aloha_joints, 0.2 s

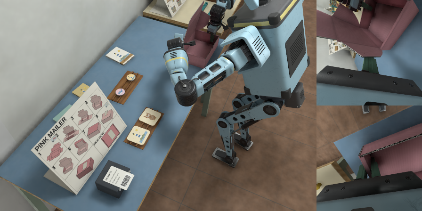R joints 121 34 -115 124 -99 70 -91, 381 -128 841, 1 -1 -100, -3 100 -1, 11. L joints 71 71 -49 128 -83 43 -113, 443 177 973, 31 -76 -57, -21 53 -82, 0. Torso joints 413. Base. Camera -254 1346 2041, 38 -52 -77, -81 -59 0
[1.232, 1.234, -0.861, 2.242, -1.456, 0.757, -1.978, 0.00, 2.117, 0.588, -2.000, 2.158, -1.727, 1.220, -1.589, 0.10, 0.413, 0.000, 0.000, 0.000]

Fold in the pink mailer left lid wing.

[1.225, 1.234, -0.850, 2.207, -1.391, 0.776, -2.063, 0.00, 2.104, 0.583, -2.009, 2.143, -1.736, 1.217, -1.573, 0.00, 0.413, 0.000, 0.000, 0.000]
